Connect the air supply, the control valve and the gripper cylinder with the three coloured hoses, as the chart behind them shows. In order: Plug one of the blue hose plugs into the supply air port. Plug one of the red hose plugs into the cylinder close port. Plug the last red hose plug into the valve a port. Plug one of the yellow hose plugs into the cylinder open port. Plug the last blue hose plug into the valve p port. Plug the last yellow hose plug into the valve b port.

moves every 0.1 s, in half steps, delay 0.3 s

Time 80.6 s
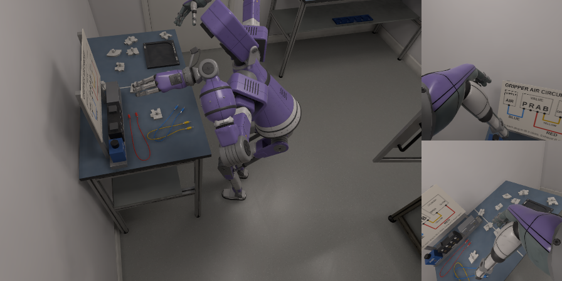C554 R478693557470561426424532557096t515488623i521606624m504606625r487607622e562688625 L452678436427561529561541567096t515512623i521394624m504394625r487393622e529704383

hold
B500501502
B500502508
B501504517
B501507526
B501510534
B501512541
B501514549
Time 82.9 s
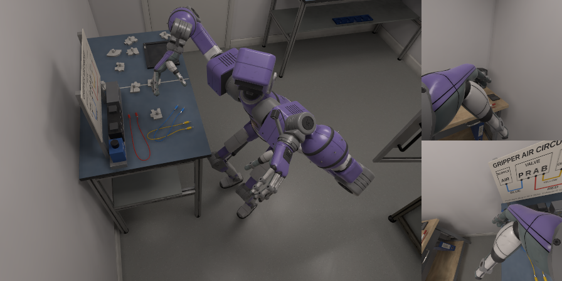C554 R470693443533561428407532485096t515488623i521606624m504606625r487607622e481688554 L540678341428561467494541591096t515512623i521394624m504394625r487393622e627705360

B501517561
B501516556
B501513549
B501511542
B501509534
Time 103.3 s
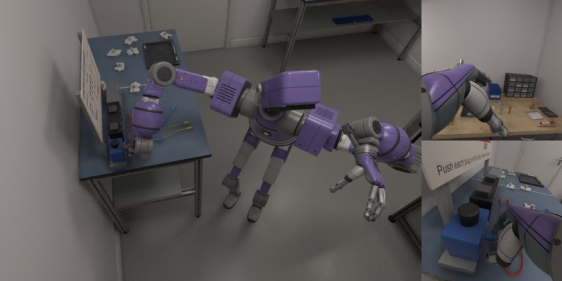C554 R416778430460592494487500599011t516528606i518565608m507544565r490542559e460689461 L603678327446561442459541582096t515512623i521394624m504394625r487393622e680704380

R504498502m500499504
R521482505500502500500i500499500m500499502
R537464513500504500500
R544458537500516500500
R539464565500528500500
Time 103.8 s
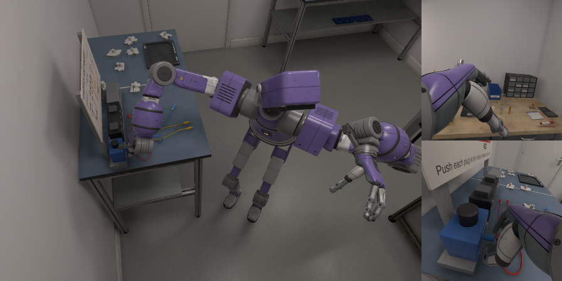C554 R417777431460592495487500599014t517527606i517567607m506544573r490540566e460689462 L603678327446561442459541582096t515512623i521394624m504394625r487393622e680704380

R521476588502532499500
R505492603502534499500
R495502607502534499500
R492506606502536499500
R492506609503536500500
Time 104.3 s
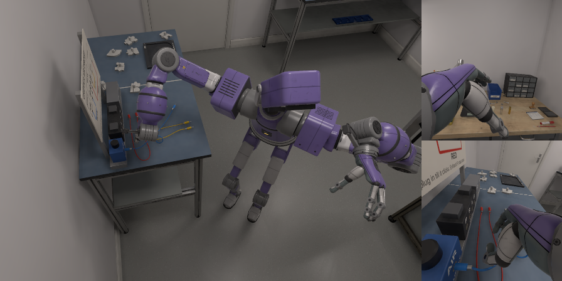C554 R425768450460592503510501599013t517527606i517567607m506544574r490540566e463685479 L603678327446561442459541582096t515512623i521394624m504394625r487393622e680705380

R491508607501534502500
R490514606501534502500
R489522601503534500500
R491532587503532500500
R494540568502526499500
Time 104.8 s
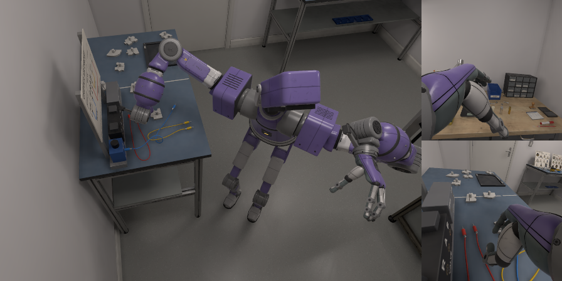C554 R423770476463592514538501593013t517527606i517567607m506544574r490540566e466686493 L603678327446561442459541582096t515512623i521394624m504394625r487393622e680705380

R496538550500520500500
R497530534501514502500
R499514516
R501504504500502500500
R500500500
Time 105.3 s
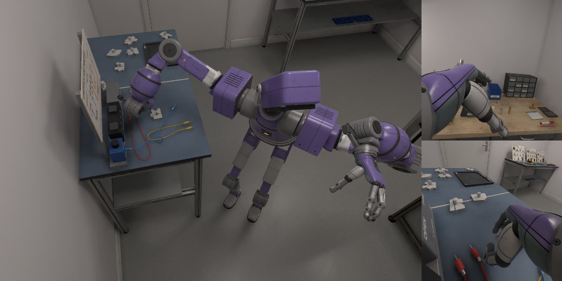C554 R422779495467592523559501581013t517527606i517567607m506544574r490540566e466690498 L603678327446561442459541582096t515512623i521394624m504394625r487393622e680704380

hold
R496502498
R478514494
R459530490
R460544492502500499500
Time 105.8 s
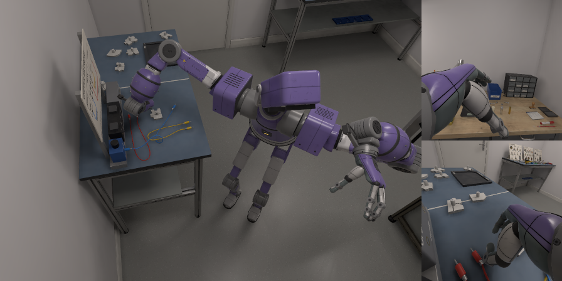C554 R421780497468591524561500579013t517527606i517567607m506544574r490540566e466691499 L603678327446561442459541582096t515512623i521394624m504394625r487393622e680704380

R471550494
R486544498501500502500
R497532500
R500516500
hold
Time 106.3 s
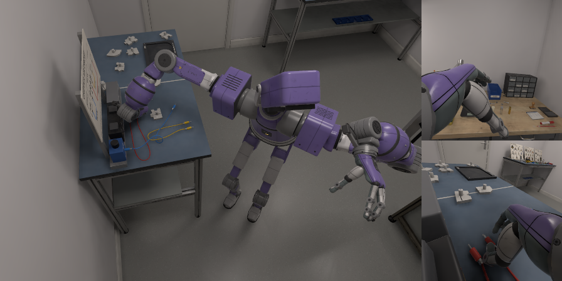C554 R413790495469592525561499579013t517527606i517567607m506544574r490540566e461704498 L603678327446561442459541582096t515512623i521394624m504394625r487393622e680704380

hold
R499502498t500502500i500498500
Rt500504500i500495500
R499502498t500504501
Ri501495501
Ri501495500
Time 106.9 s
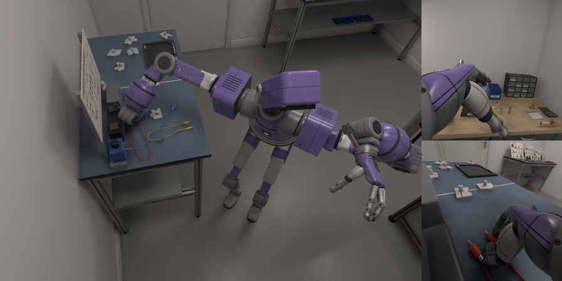C554 R413793495468591525561500579012t518528606i517567607m506544574r490540566e460708498 L603678327446561442459541582096t515512623i521394624m504394625r487393622e680704380

Rt500502500i501495500
R498502501t499502500i500495500
R498500501t500501500i500499500
R501492502t500503498i500496497m500500499r500500499
R501480502t501509495i502491494m500500497r500500497
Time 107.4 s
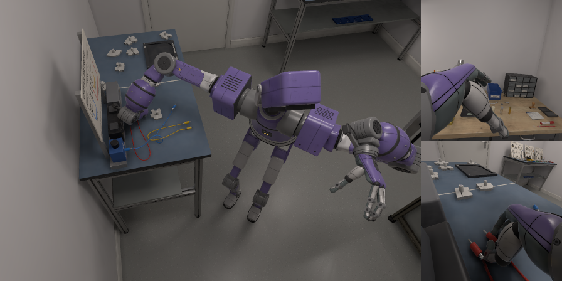C554 R413793495468591525561500579005t518532606i519560608m506543574r490540566e460708498 L603678327446561442459541582096t515512623i521394624m504394625r487393622e680704380

R502464499500494500500
R500450500500488500500t500504499i501495499m500500497r500500497
R501438504499478498500m500500497r500500497
R502434513499470498500m500500497
R504444534499466498500t501506498i501494497m500500497r500500497
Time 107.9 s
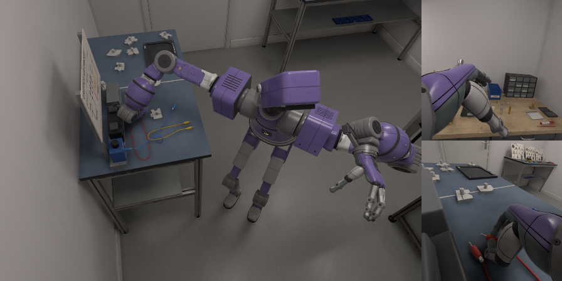C554 R413789495467591525559500580000t518534605i519556606m506543571r490541563e461703498 L603678327446561442459541581096t515512623i521394624m504394625r487393622e680704380

R504458554500466497500t501507496i501493495m500500497r500501497
R502476565500466497500t501509496i501491495m500500497
R502490572499466498500t502510495i502490494m500500497r500501497
R501500573499466498500t502511494i503489493r500501498
R497506571502464499500t502512493m500501498
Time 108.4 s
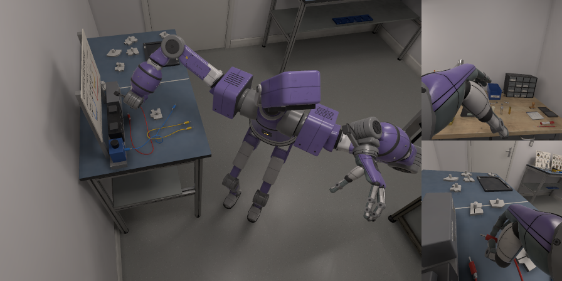C554 R413774501463592514536500593000t517535606i519556608m506543567r490541559e470684500 L603678327446561442459541581096t515512623i521394624m504394625r487393622e680704380

R487510571502464499500t502514493i502487492r500501499
R475512565500464497500
R459512546499466498500
R445514527500470500500
R448512513501478502500
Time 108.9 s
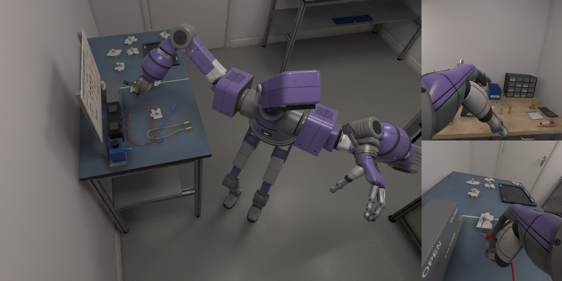C554 R412774520462592501503500600000t518535606i519556607m506544563r490542556e479676506 L603678327446561442459541582096t515512623i521394624m504394625r487393622e680704380

R460510506500486500500
R480504502
Rt501510495i502490494m500501499
R499500498501500502500t500506498i501493497
hold
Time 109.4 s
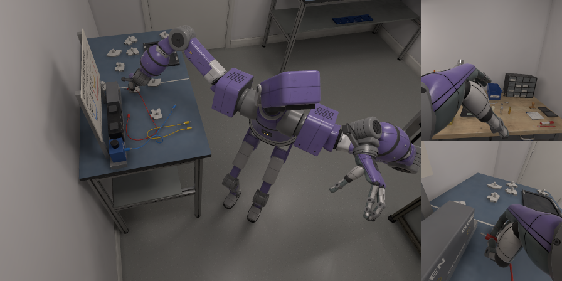C554 R401778527464593492478500598000t518535606i519556608m506544563r490543556e477681509 L603678327446561442459541582096t515512623i521394624m504394625r487393622e680704380

hold
Rt501506497
hold
hold
hold
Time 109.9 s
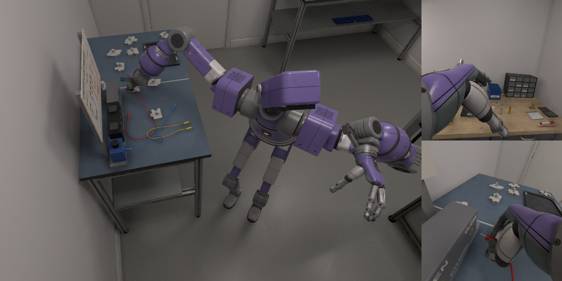C554 R400778527463593492478500597001t518535607i519555608m506545562r490543556e477682509 L603678327446561442459541582096t515512623i521394624m504394625r487393622e680704380

hold
R489500498502492496500
R479500498503486493500
R479500498501490494500
R485500496
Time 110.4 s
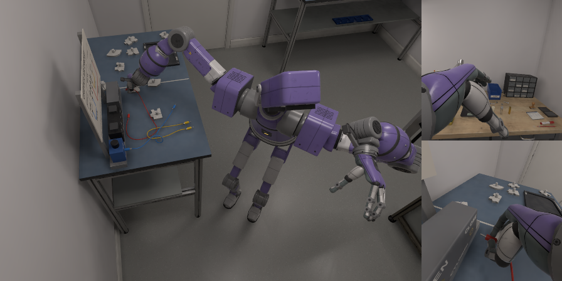C554 R400778527464593492477500597001t518535606i519555608m506545562r490543556e477682509 L603678327446561442459541582096t515512623i521394624m504394625r487393622e680704380

R490498497500498500500
R492498499
R490500497
R490502497
hold
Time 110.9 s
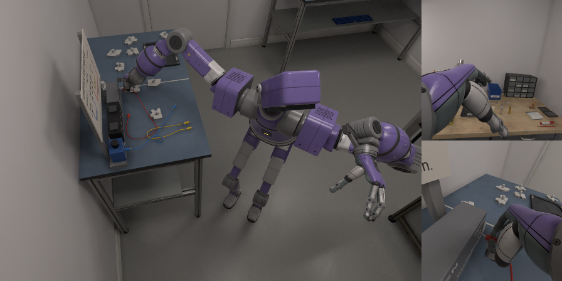C554 R395778526467594490471500596001t518534606i519555608m506545562r490543556e475684508 L603678327446561442459541582096t515512623i521394624m504394625r487393622e680704380

Rt501507496i501493495
Rt501509496i502492495
Rt501510495i502490494
Rt502514493i503487492m500500501
R498498497500506500500t503520488i504481486
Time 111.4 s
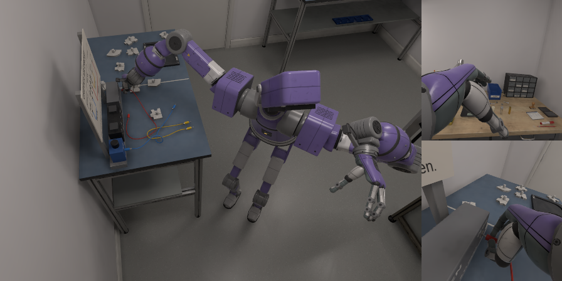C554 R394778526467594490471500596001t518535606i519555608m506545562r490543556e474685508 L603678327446561442459541582096t515512623i521394624m504394625r487393622e680704380

R495496493500512500500t503521487
R489498491500518500500t504523485i505479483
R485498489500522500500t504524484i506478482
R480498490498522501500i505477481
R479498491498518501500i506477481
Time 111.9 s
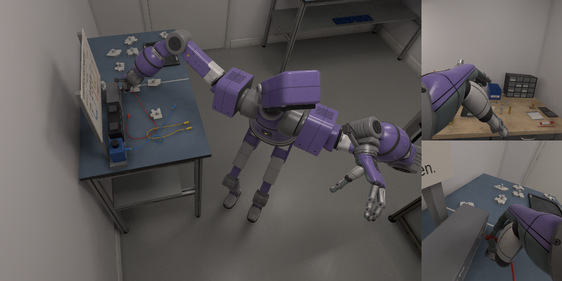C554 R394778526467594493477499597000t517535606i519556609m506545563r490543556e474685508 L603678327446561442459541582096t515512623i521394624m504394625r487393622e680704380

R477498492498512501500
R477496492
R477494495501502502500
R477494495
R478498496
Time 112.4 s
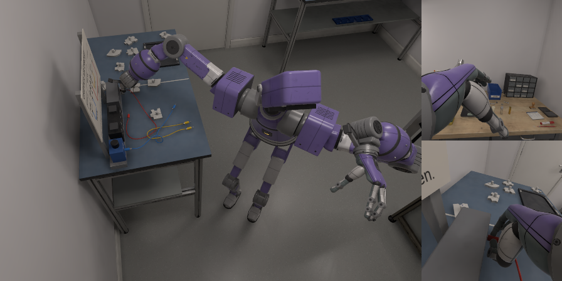C554 R392778525467594498493500600000t514537606i518556609m506545563r490543556e471689506 L603678327446561442459541582096t515512623i521394624m504394625r487393622e680704380

R482498498
R482500498498498501500
R482502496
R482500496
R483498493
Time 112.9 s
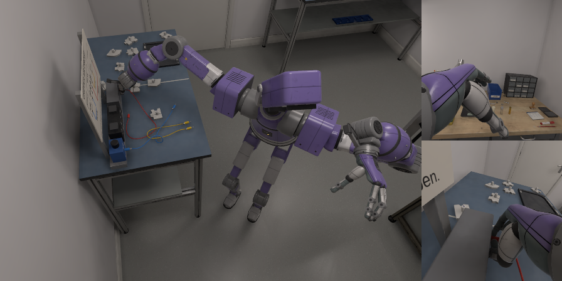C554 R390778525467594498493499600000t513537606i518556609m506545563r490543556e470691506 L604678327446561442459541581096t515512623i521394624m504394625r487393622e680704380

hold
hold
R484496494
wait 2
R488496497500496503500
R493496497500494503500
R499496498500494500500
R503496500499494498500
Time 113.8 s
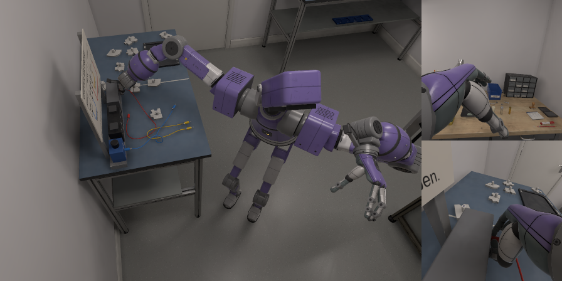C554 R390778525466594498493500600000t513537606i518556609m506545563r490543556e470691506 L603678327446561442459541581096t515512623i521394624m504394625r487393622e680704380

R506496501500494500500
R506496501500494500500
hold
hold
Rt503518488i504482487
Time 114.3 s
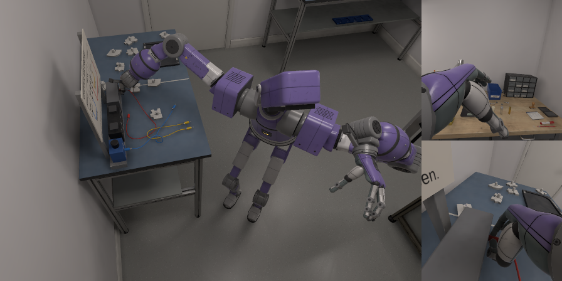C554 R391778525466594495486500599000t516536606i518556609m506545563r490543556e471688506 L603678327446561442459541581096t515512623i521394624m504394625r487393622e680704380

R506496501t501507496i501493496
Rt500499500i500501500
Ri500501500
Rt500498500i500502500
Rt500497500i500502500
Rt500494501i499507499m500499502r500499502
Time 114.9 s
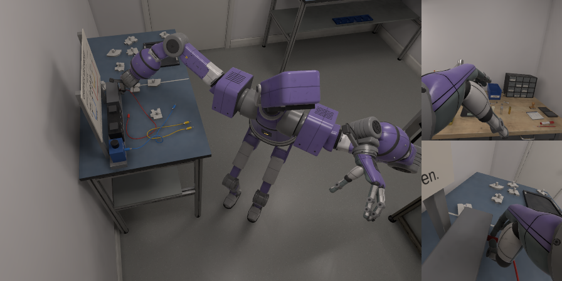C554 R391777525466594495486500599001t516535607i518557609m506545563r490543556e472688506 L603678327446561442459541581096t515512623i521394624m504394625r487393622e680704380

Rt501493501i499508498m500499505r500499505
Rt501496500i499506499m500500506r500499505
Rm500500506r500499506
Rt501501499m500500505r500499505
Rm500499505r500499504
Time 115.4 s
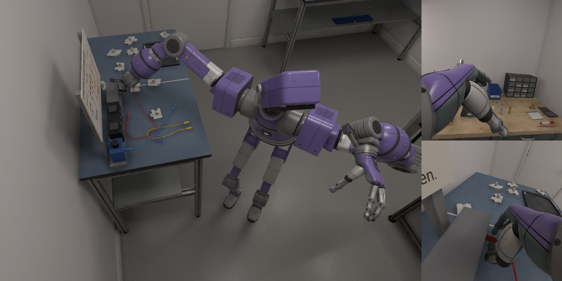C554 R392777525466594495486500599011t516529607i518564608m506544566r490542559e472688506 L603678327446561442459541582096t515512623i521394624m504394625r487393622e680704380

R504496502i500499500r500499503
R521482505e517478507
R540466504e532458507
R554458483500498500500e539444499
R559460455500496500500e540442491
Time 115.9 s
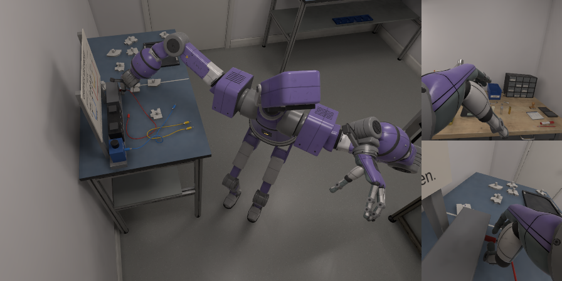C554 R393777525466594495486500599011t517529606i517566608m506544574r490540566e472687506 L603678327446561442459541582096t515512623i521394624m504394625r487393622e680704380

R552472426501496502500e528454485
R542488404500496500500
R532498396498496501500
R530504395498496501500
R530504395500496500500
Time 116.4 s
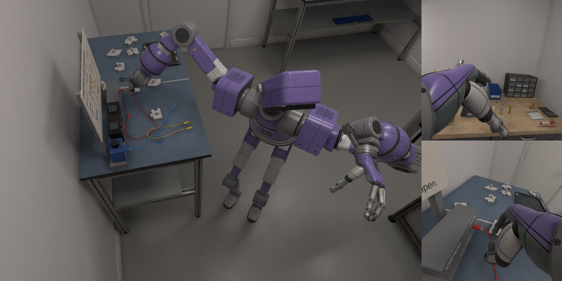C554 R407767511465594495483499599010t517529606i517565608m506544574r490540566e481673504 L603678327446561442459541581096t515512623i521394624m504394625r487393622e680704380

R529506396500496500500
R529516396498496501500
R526526403498496501500
R522538420497496500500
R517546441497496500500
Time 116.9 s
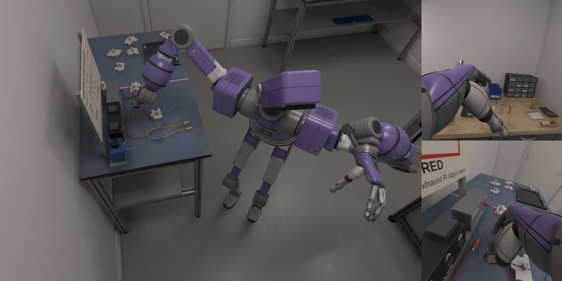C554 R415768486464593494480499598010t517529606i517565608m506544574r490540566e478672498 L603678327446561442459541581096t515512623i521394624m504394625r487393622e680704380

R513542456498496501500
R508530470
R504516485
R502506496
hold
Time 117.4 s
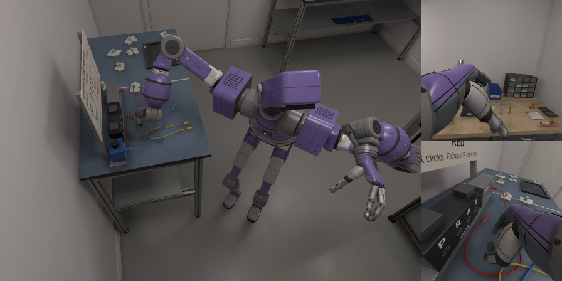C554 R420778468463593492477500597010t517529606i517565608m506544574r490540566e469681492 L603678327446561442459541581096t515512623i521394624m504394625r487393622e680704380

hold
R485500520t500497500i500503499
R471500543500500497500t499492500i499508499
R462500554t499492500
R460502558
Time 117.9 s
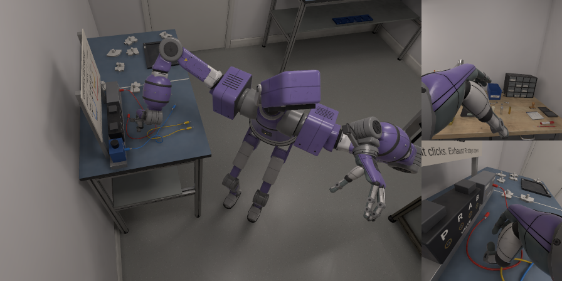C554 R420780467464593491477500597010t517529606i517565608m506544574r490540566e467683491 L603678327446561442459541582096t515512623i521394624m504394625r487393622e680704380

R460504558502498499500
R460504558t500499500
R461508555500500497500
R464510553
R470510544
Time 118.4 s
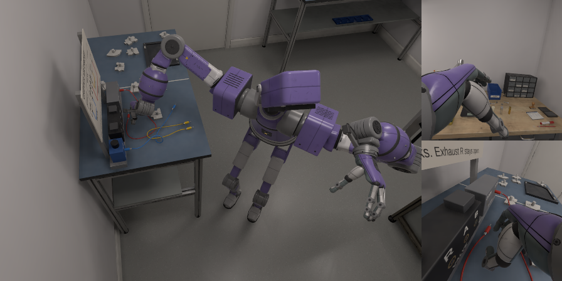C554 R410780482465593492476500597023t516521606i517573607m506544574r490540566e469682495 L603678327446561442459541582096t515512623i521394624m504394625r487393622e680704380

R476508532
R487504517502500499500
hold
hold
R493508497500500503500
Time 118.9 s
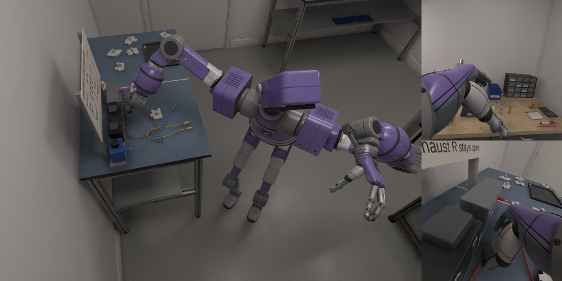C554 R401783494467594492476500597023t516520606i517573607m506544574r490540566e469684498 L603678327446561442459541582096t515512623i521394624m504394625r487393622e680704380

R485518496
R483526497
R486530498
R490528497
R496524498
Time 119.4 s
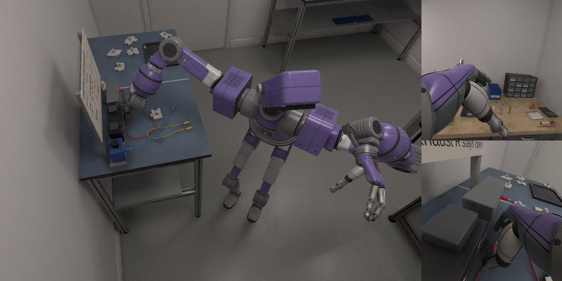C554 R399785493466594492476500597023t516520606i517573607m506544574r490540566e467687498 L603678327446561442459541582096t515512623i521394624m504394625r487393622e680704380

R500520500
R500514500
R500508500
R503504500
R508502501
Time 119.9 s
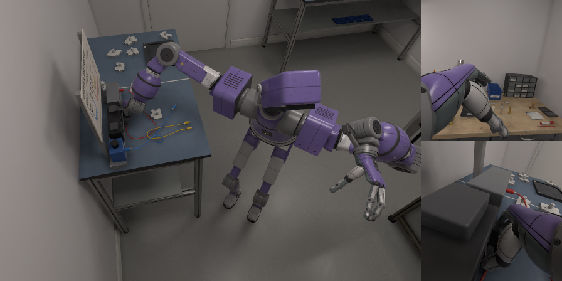C554 R398792493466594492476500597023t516520606i517573607m506544574r490540566e464693498 L603678327446561442459541582096t515512623i521394624m504394625r487393622e680704380

R515500504
R523500505
R529500506
R532500507
R534500510
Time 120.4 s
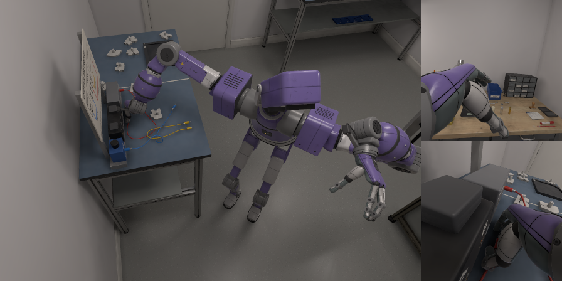C554 R401793494466594492476500597023t517520606i517573607m506544574r490540566e465692498 L603678327446561442459541582096t515512623i521394624m504394625r487393622e680704380

R533500508
R529500506
R522500506
R515498504
R506492501
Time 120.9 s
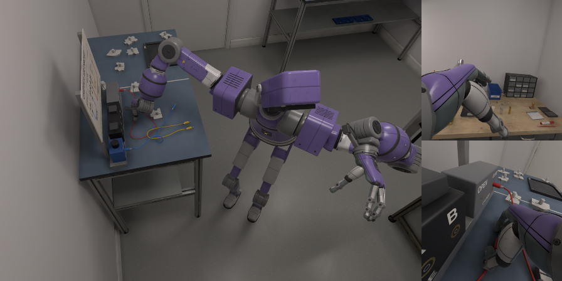C554 R409793495466594492476500597023t517520606i517573607m506544574r490540566e467688498 L603678327446561442459541581096t515512623i521394624m504394625r487393622e680704380

R499484498
R499474498500504500500
R502468499500508500500
R504472499501518502500
R507480500500528503500
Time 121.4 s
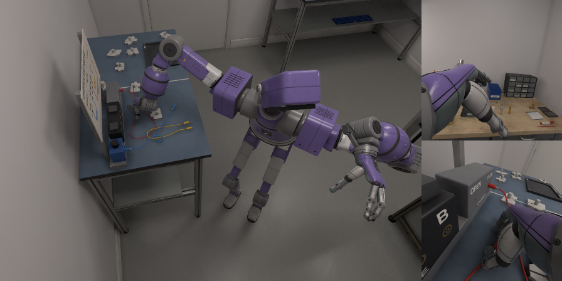C554 R411790496466594492476500597023t516520606i517573607m506544574r490540566e468685498 L603678327446561442459541581096t515512623i521394624m504394625r487393622e680704380

R510486500500532503500
R511488502501532504500
R514490502501532504500
R514490502500532503500
R513490505501532502500
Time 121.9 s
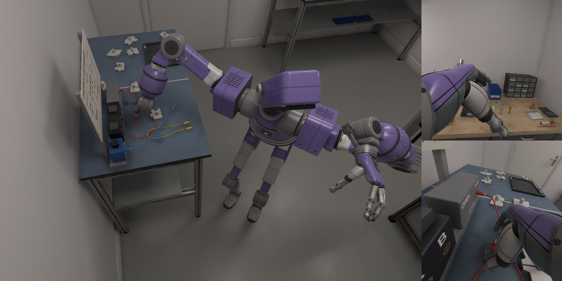C554 R413784496463593500498500600023t516520606i517573607m506544574r490540566e470682497 L603678327446561442459541581096t515512623i521394624m504394625r487393622e680704380

R513490505502534503500
R514494502500530503500
R512494503500526503500
R507496503501516502500
R503498500
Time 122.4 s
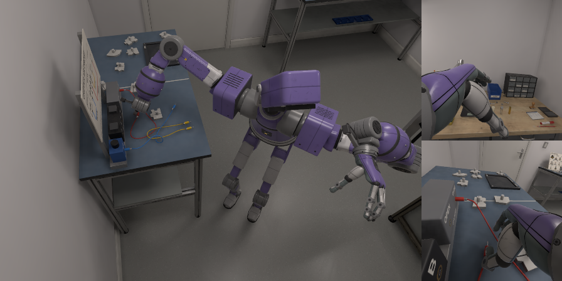C554 R417781498462592512529500596023t516520606i517573607m506544574r490540566e468683496 L603678327446561442459541582096t515512623i521394624m504394625r487393622e680704380

hold
hold
R492504496497516500500t500503500i500498500
R489510491495532496500t501505500i501495500
R485516486494542492500
R482518486494546492500i501495500
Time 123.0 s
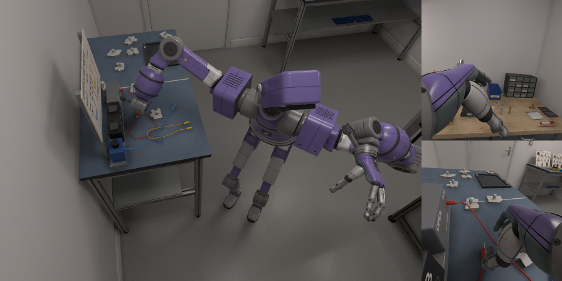C554 R418780498462591516538500593023t516520606i517573607m506544574r490540566e468684495 L603678327446561442459541582096t515512623i521394624m504394625r487393622e680704380

R487520489493548493500t500502500
R493522493494544495500
R495530496497530495500t500502500
R497536500498516497500t500500499i500498499
R500536500t500507497i501492497m500500498r500501498
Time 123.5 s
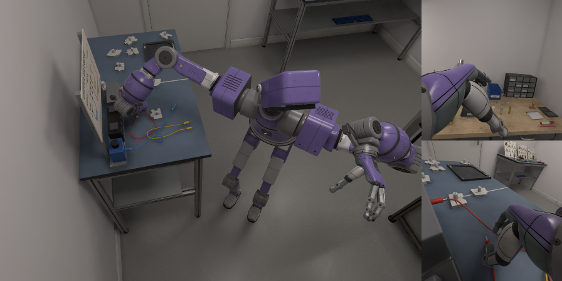C554 R415784495475594523570501572015t517526606i518567607m506544574r490540566e461698495 L603678327446561442459541582096t515512623i521394624m504394625r487393622e680704380

R500530500500502500500t500500499i500499500m500500501r500501500
R500518500t501506499i501495499m500500499r500500498
Rt500498502i499504502m500500501r500500501
hold
Rm500500501
